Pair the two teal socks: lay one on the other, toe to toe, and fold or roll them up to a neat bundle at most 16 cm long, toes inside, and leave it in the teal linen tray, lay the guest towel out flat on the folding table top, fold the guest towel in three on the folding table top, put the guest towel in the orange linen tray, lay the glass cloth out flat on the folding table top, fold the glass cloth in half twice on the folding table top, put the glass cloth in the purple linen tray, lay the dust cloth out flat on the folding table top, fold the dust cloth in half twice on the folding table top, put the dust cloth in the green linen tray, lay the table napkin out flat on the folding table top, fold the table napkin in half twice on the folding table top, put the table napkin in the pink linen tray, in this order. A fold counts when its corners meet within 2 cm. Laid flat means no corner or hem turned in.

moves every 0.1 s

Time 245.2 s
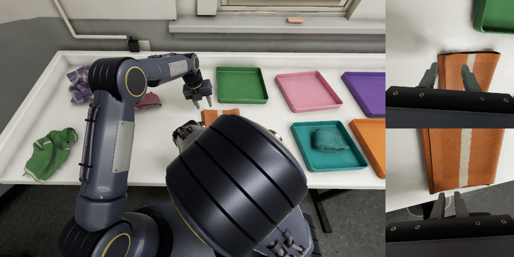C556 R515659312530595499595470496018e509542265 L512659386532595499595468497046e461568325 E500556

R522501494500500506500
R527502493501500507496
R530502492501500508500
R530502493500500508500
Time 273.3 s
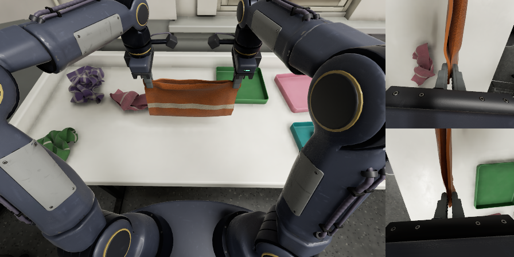C556 R534607364500600508500492600007e544535283 L464607365500600508501508400007e431539289 E500556

B500499500
B499494500
B498488500
B498481500
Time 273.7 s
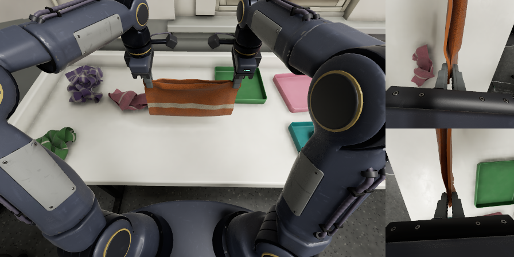C556 R534607364500600508500492600007e544535283 L464607365500600508501508400007e430539289 E500556

B497475500
L502499499 B496468500
B495462500
B494456500
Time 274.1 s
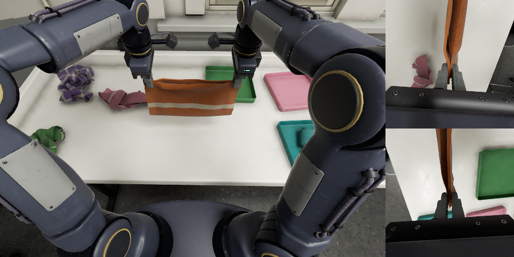C556 R534607364500600508500492600007e543535283 L464607365500600508501508400007e429539289 E500556

B493452500
B493446500
B493442500
B492437500
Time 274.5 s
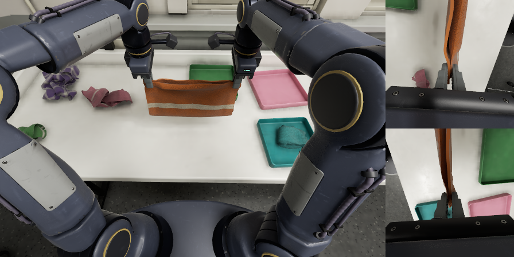C556 R534607364500600508500492600007e542535283 L464607365500600508501508400007e428539289 E500556

B491433500
B491432499
B491429499
B490427500
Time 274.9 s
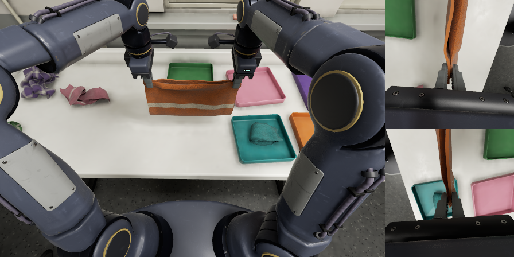C556 R534607364500600508500492600007e544535283 L464607365500600508501508400007e431539289 E500556

B490424500
B490425500
B490423500
B490425500
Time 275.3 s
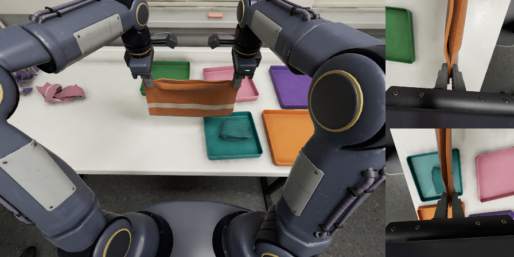C556 R534607364500600508500492600007e540535283 L464607365500600508501508400007e427539290 E500556

B491425500
B491428500
B491428500
B491431499
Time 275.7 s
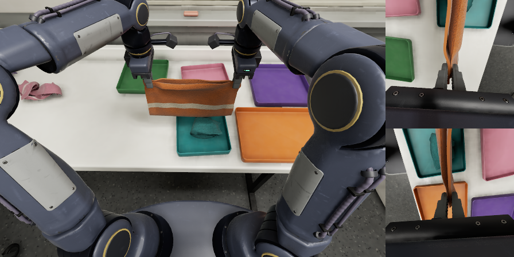C556 R534607364500600508500492600007e544535283 L464607365500600508501508400007e431539289 E500556

B491436499
B492439500
B493444500
B493447500
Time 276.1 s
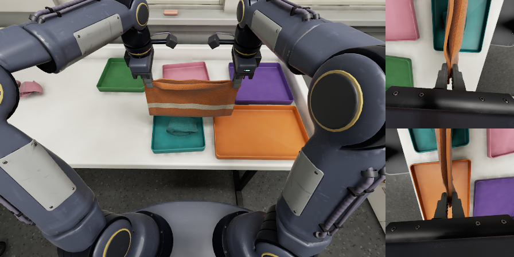C556 R534607365500600508500492600007e541535283 L464607365500600508501508400007e428539289 E500556

B493452500
B494457500
B496464500
B496471500
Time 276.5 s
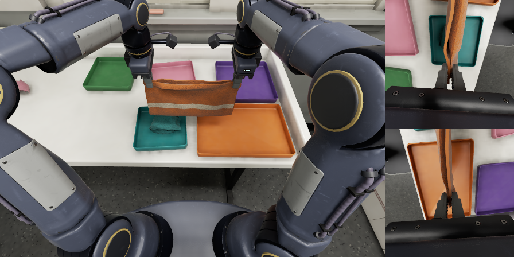C556 R534607365500600508500492600007e542535283 L464607365500600508501508400007e429539289 E500556

B497477500
B498482500
B499489500
hold
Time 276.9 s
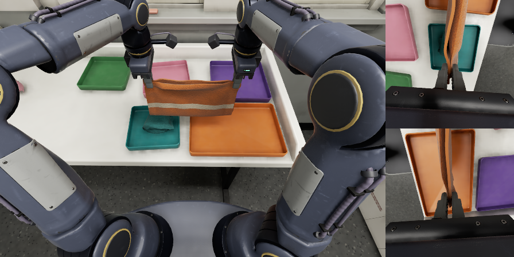C556 R533607365500600508500492600007e543535283 L464607365500600508501508400007e430539289 E500556

B500499500
hold
B499498500
B499496500
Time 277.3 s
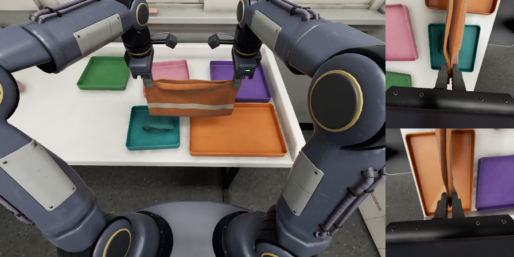C556 R534607364500600508500492600007e544535283 L464607365500600508501508400007e431539289 E500556

B499495500
B500495500
B499494500
B499493500
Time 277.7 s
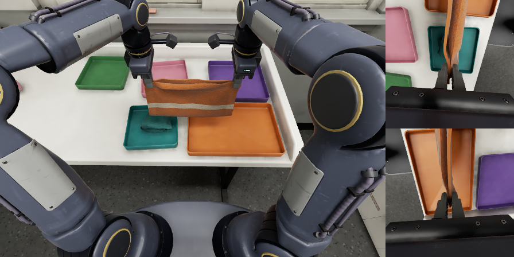C556 R534607364500600508500492600007e544535283 L464607365500600508501508400007e430539289 E500556

B499493500
B499492500
B499491500
B499490500
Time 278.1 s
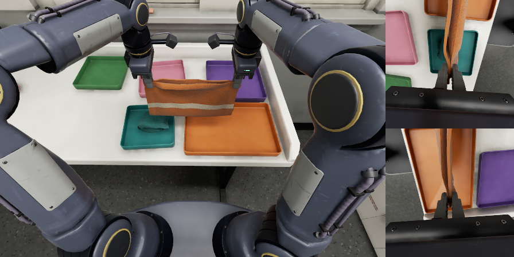C556 R534607364500600508500492600007e545535283 L464607365500600508501508400007e431539289 E500556

B499490500
B499490500
B499489500
B498489500
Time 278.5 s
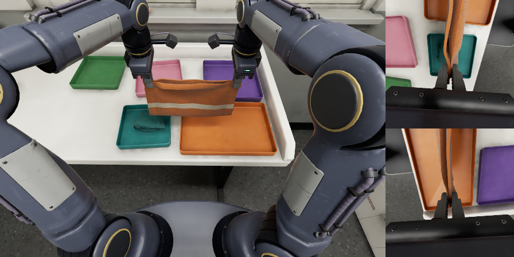C556 R534607364500600508500492600007e544535283 L464607365500600508501508400007e430539289 E500556

B498489500
B498489500
B499488500
B499489500
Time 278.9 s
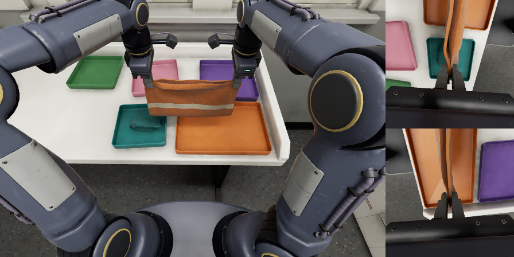C556 R534607365500600508500492600007e544535283 L464607365500600508501508400007e430539289 E500556

B499489500
B498490500
B498490500
B499490500
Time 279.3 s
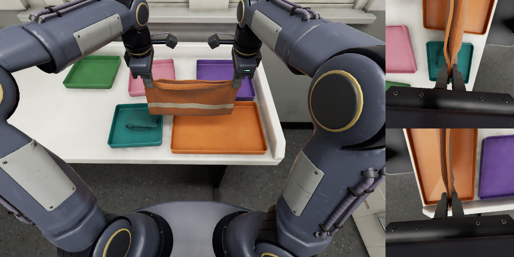C556 R534607364500600508500492600007e544535283 L464607365500600508501508400007e431539289 E500556

B499490500
B499491500
B499492500
B499493500
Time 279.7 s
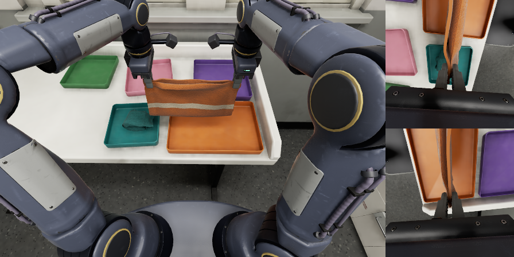C556 R534607364500600508500492600007e544535283 L464607365500600508501508400007e430539289 E500556

B499494500
B499494500
B499495500
B500496500
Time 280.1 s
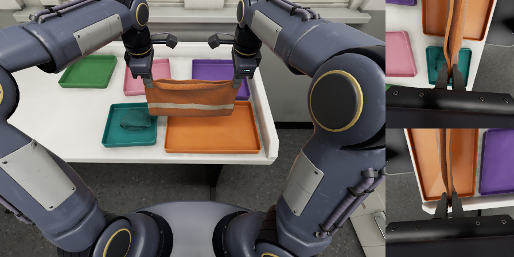C556 R534607364500600508500492600007e544535283 L464607365500600508501508400007e430539289 E500556

B500497500
B500497500
hold
hold
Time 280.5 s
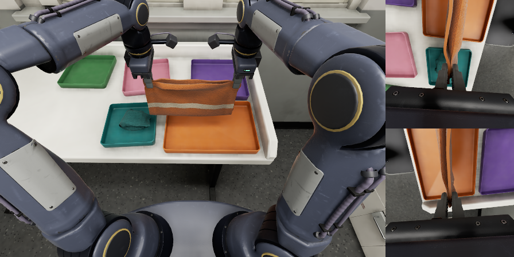C556 R534607364500600508500492600007e544535283 L464607365500600508501508400007e430539289 E500556

hold
hold
hold
hold
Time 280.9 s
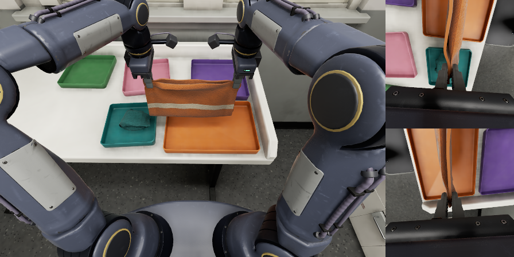C556 R534607364500600508500492600007e544535283 L464607365500600508501508400007e431539289 E500556

hold
hold
hold
hold
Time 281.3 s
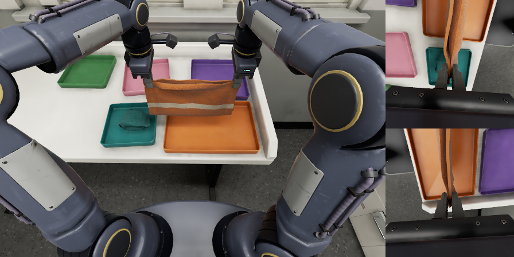C556 R534607364500600508500492600007e544535283 L464607365500600508501508400007e431539289 E500556

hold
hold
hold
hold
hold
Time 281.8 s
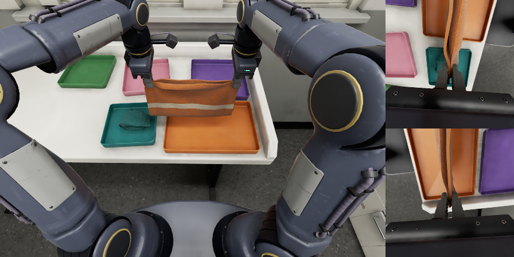C556 R534607364500600508500492600007e544535283 L464607365500600508501508400007e431539289 E500556

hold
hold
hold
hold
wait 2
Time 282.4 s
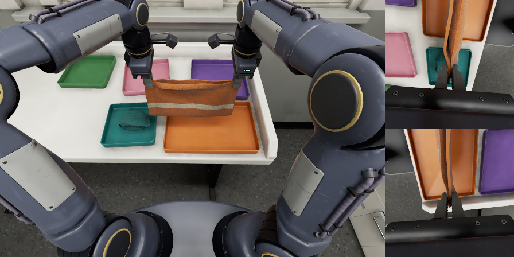C556 R534607364500600508500492600007e544535283 L464607365500600508501508400007e431539289 E500556

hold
R506500504 L506500504
R513501510 L513501511
R519504517 L519505518500500500500
R522507520 L522507521
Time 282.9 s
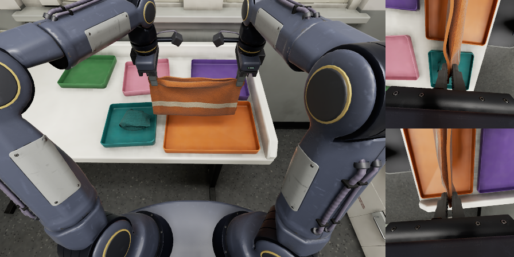C556 R537607368500600508500492600007e545536287 L467607368500600508501508400007e434541294 E500556

R522510522501501500500 L523510522500501500500
R520511522 L521511521
R517513521 L517513521
R515515521 L514515521501500500500
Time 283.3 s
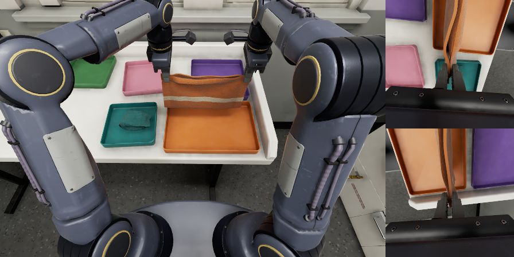C556 R546613378500600509501491600007e545540296 L477613379500600508499508400007e440547305 E500556

R512519522 L512519522
R511522522 L511522522
R508525517 L507525517
R506526509501500500500e497511514 L504526509501500500500
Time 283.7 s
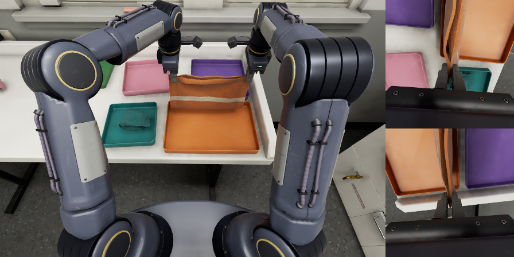C556 R551622387500600508501492600007e545546305 L481622388500600508499508400007e445553313 E500556

R502527498503500500500e496503503 L502527498503500500500
R500528489505500500500 L500529488505500500500
R500526482506500500500 L499527482507499499500
R500525478507500500500 L500526479507499499500
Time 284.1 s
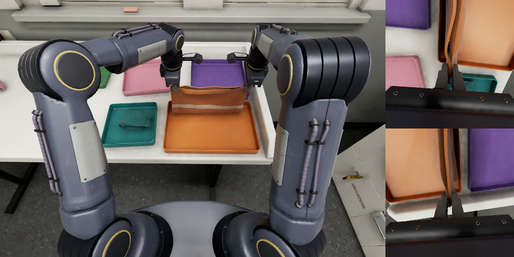C556 R552634384500599514501486599007e544545304 L482634385500599514499514401007e444552312 E500556

R500523476508499500500 L501523476508500500500
R500522475508499500500 L500522475508500500500
R500521474508500500500 L500521474508500500500
R500522475508500500500 L500522475507500500500
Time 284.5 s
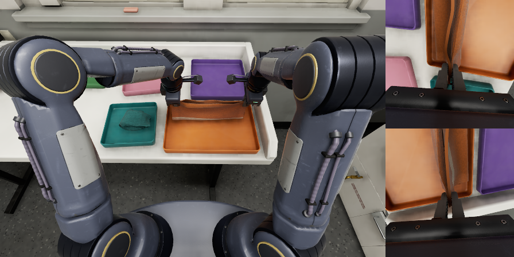C556 R552644375500597524501476597007e547541297 L482644375500597525499525403007e443547305 E500556

R499522475508500499500 L501522474507500500500
R499522475508500499500 L500522475508500500500
R499521474507500500500 L500521474508500500500
R501521474507500500500 L500521474507500500500
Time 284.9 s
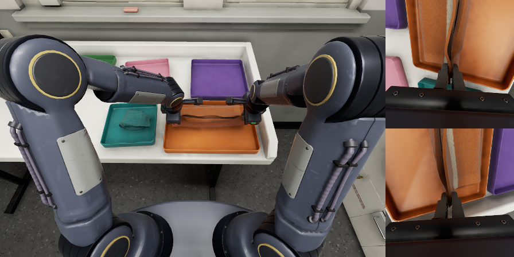C556 R551653365500594535501465594007e548539293 L482653365500594535499535406007e447543301 E500556

R501521474507500500500 L500521474506500500500
R500519474506500500500 L500520475506500500500
R500517476505500500500 L501518476506500500500
R500516477505500500500 L501517476505500500500
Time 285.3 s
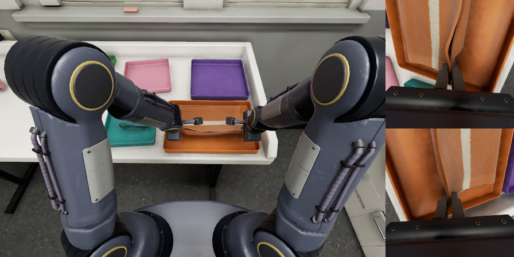C556 R552662354500591542501458591007e551539293 L483662355501591542499542409007e462541296 E500556

R500514479505500500500 L500514478504500500500
R500510483 L498509483503499500500
R500506488502500500500 L498504489503499500500
hold
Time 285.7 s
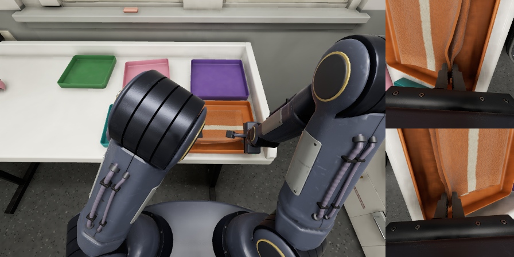C556 R552666348500589546501454589007e552540296 L482666348501589546499546411007e491547283 E500556

hold
hold
hold
hold
R499499500
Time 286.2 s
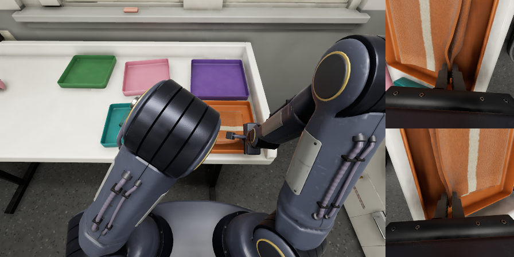C556 R552666348500588547501453588007e552540296 L482667348501589546499546411007e493548282 E500556

hold
hold
R499500499501500500500
hold
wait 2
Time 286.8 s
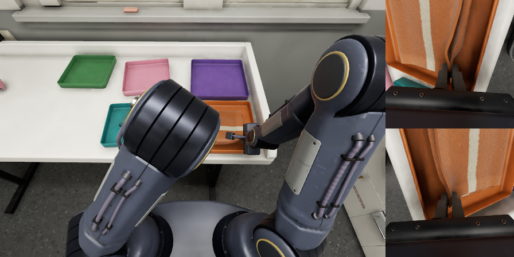C556 R551667348500588547501453588007e552540296 L482667348501589546499546411007e493548282 E500556

R500498501500500500520 L500498501501500500520
R500496502500500500523 L500496502500500500522
R500492499 L500493499
R499489495500500500519 L499489496500500500524
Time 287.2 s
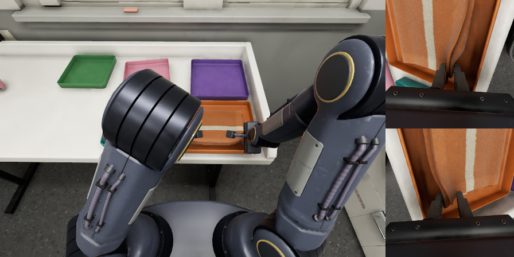C556 R552665348500588547501453588032e553540294 L482665348500589546499546411023e488545283 E500556

R499486491 L499486492
R499485491 L500486491500500500504
R499487494498500500500 L500489493497500500500
R499489498495500500500 L499489498495500500500
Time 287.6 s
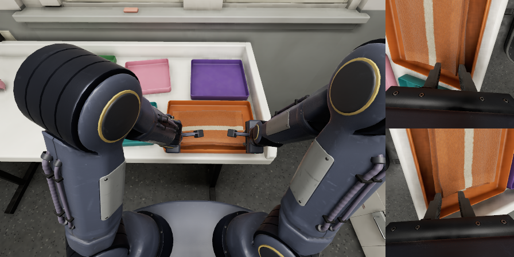C556 R552659345500589545501455589032e552536287 L482660346500590544499544410034e470539285 E500556

R499490500493500500505 L498488502494500500500
R500488501491500500500 L499487501491500500500
R501486501488500500500e486498494 L500486501489500500505
R500485503487500500500e485499498 L500485503487500500500
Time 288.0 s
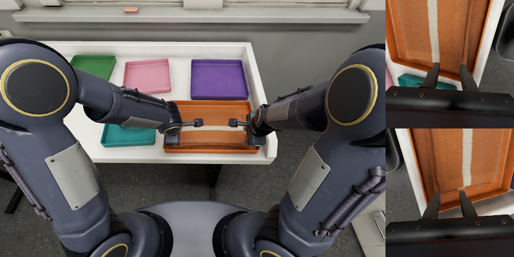C556 R552654346500595531501469595037e549535283 L482654347500595532499532405039e449538291 E500556

R499485505487500500503 L500486504487500500500
R500488505490500500500 L500488505489500500500
R500490504493500500500 L500491504492501500500
R500495501496500500500 L500495502
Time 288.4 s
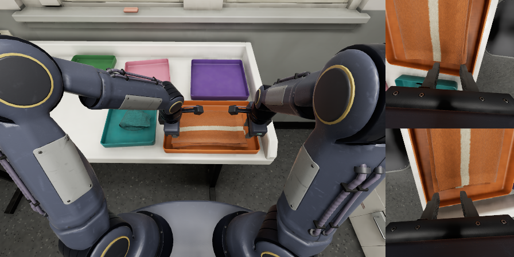C556 R552650348500598519501481598040e546535284 L482650349500598518499518402039e442540295 E500556

L501498500499500500504
L500499499
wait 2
L500500499500500500497
hold
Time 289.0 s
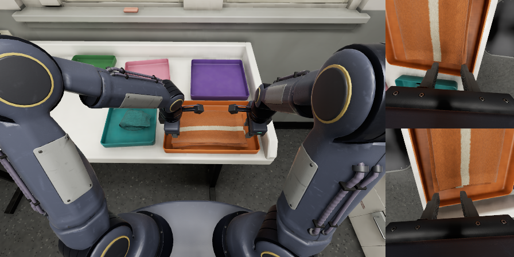C556 R552650348500598518501482598040e545535284 L482650349500598517499517402043e442540295 E500556

hold
hold
B500501500
B500504500
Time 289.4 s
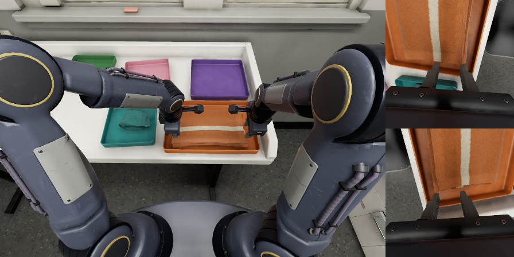C556 R551650348500598518501482598040e545535284 L482650349500598517499517402040e442540295 E500556

L499499499 B501508500
B502513500
B502518500
B502522500
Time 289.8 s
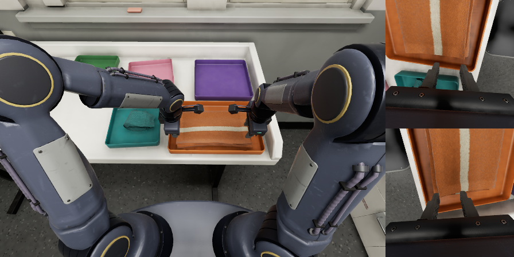C556 R551650348500598518501482598040e546535284 L482650349500598517499517402040e443540295 E500556

B502527500
B503531500
B504537500
B504541500
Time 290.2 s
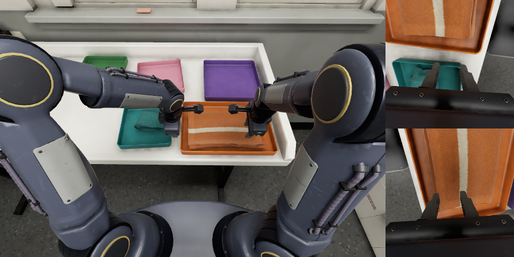C556 R551650348500598518501482598040e547535284 L482650349500598517499517402040e444540295 E500556

B504545500
B505548500
B506552500
B506555500
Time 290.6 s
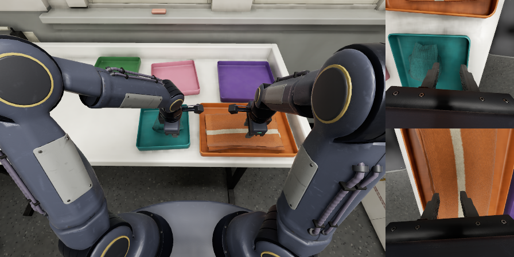C556 R551650348500598518501482598040e545535284 L482650349500598517499517402040e442540295 E500556

B506559500
B506561501
B506565500
B507567500
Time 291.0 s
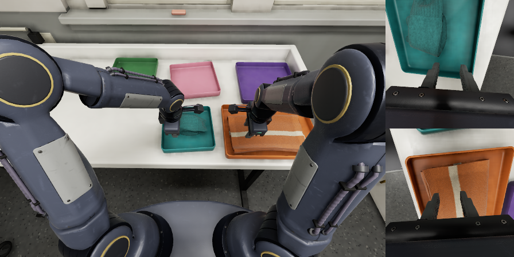C556 R551650348500598518501482598040e545535284 L482650349500598517499517402040e442540295 E500556

B507569500
B507572500
R500499499 B507575500
B508575501
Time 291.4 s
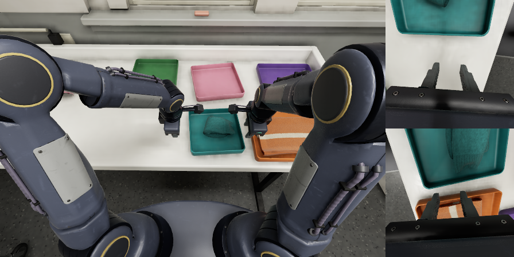C556 R552650348500598518501482598040e549535284 L482650349500598517499517402040e446540295 E500556

B508577501
B508577500
B508578500
B508580500
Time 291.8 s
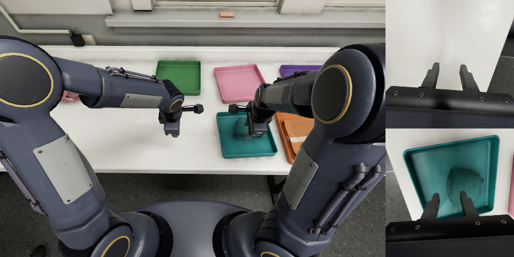C556 R551650348500598518501482598040e549535284 L482650349500598517499517402040e446540295 E500556

B508580500
B508580500
B508578500
B508577500
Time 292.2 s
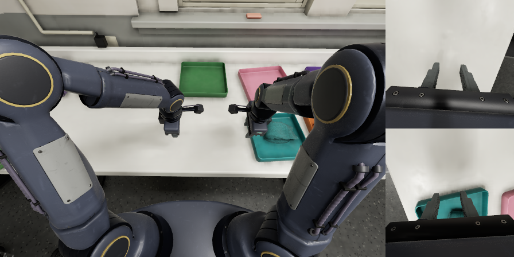C556 R552650348500598518501482598040e549535284 L482650349500598517499517402040e446540295 E500556

B508576500
B507574500
B507572501
B507572500
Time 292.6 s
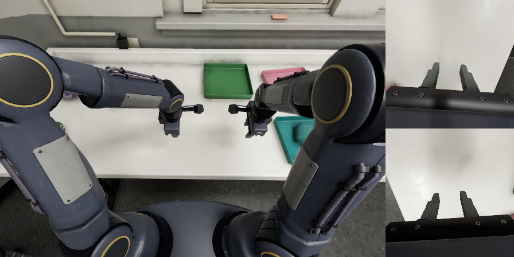C556 R552650348500598518501482598040e549535284 L482650349500598517499517402040e446540295 E500556

B507568500
B507568500
B506564501
B506562500
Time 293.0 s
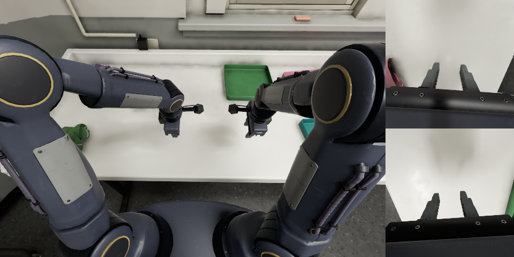C556 R552650348500598518501482598040e549535284 L482650349500598517499517402040e445540295 E500556

B506558500
B506556500
B505551500
B505549500
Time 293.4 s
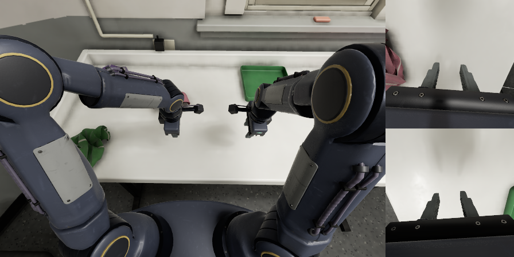C556 R552650348500598518501482598040e548535284 L482650349500598517499517402040e445540295 E500556

B505545500
B504540500
B503536500
B503531500
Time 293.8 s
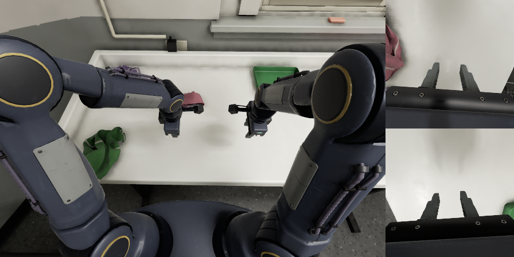C556 R552650348500598518501482598040e547535284 L482650349500598517499517402040e444540295 E500556

B503527500
B502522500
B502517500
B502512500
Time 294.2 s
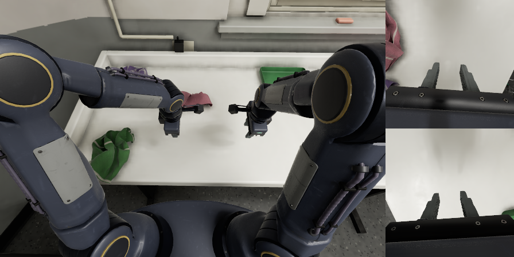C556 R552650348500598518501482598040e546535284 L482650349500598517499517402040e443540295 E500556

B501508500
hold
hold
hold
